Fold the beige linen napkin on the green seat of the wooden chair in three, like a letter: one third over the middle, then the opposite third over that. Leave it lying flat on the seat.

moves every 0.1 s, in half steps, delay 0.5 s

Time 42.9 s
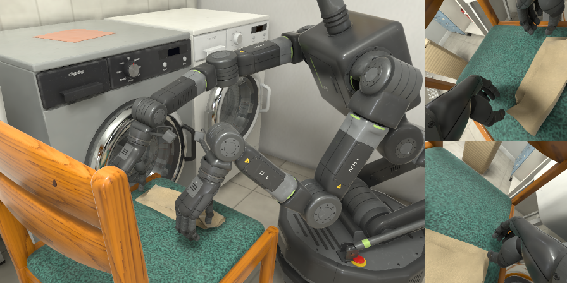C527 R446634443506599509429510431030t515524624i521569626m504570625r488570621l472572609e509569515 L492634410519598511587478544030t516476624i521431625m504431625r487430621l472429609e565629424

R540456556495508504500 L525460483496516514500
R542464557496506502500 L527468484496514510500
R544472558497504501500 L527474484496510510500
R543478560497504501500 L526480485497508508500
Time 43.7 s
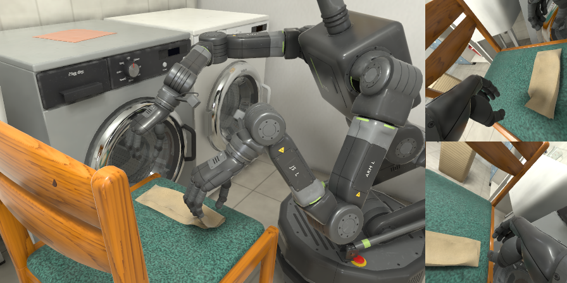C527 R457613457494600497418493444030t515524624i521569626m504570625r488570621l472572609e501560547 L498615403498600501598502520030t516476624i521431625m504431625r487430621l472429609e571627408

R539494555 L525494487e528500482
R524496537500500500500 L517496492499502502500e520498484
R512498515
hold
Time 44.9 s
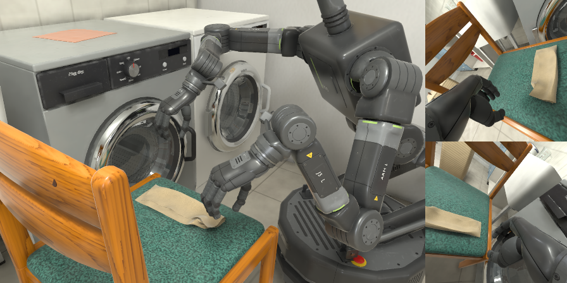C527 R472609477492600496416491446030t515524624i521569626m504570625r488570621l472572609e505557571 L507612397491600499599509514030t516476624i521431625m504431625r487430621l472429609e580628402

hold
hold
hold
hold
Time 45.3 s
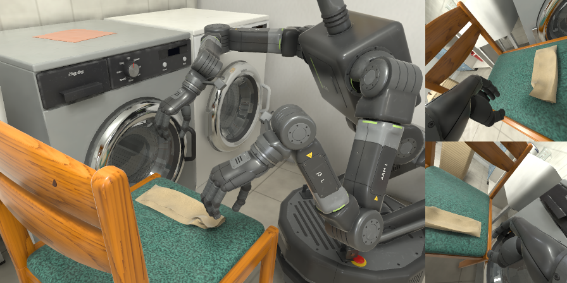C527 R472609477493600496416492446030t515524624i521569626m504570625r488570621l472572609e505557571 L507612397491600499599509514030t516476624i521431625m504431625r487430621l472429609e580628402

done
